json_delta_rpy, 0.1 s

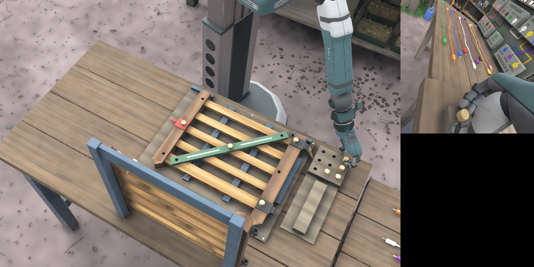R 678 -235 52, 0 0 -100, 93 -38 0, 27, tips 15 26 125, 24 68 125, 6 68 125. Base. Camera 846 -1114 1397, -38 37 -85, 70 72 0

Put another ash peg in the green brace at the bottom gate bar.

{"arm": {"position": {"x": 0.3, "y": -0.2, "z": 0.1}}}
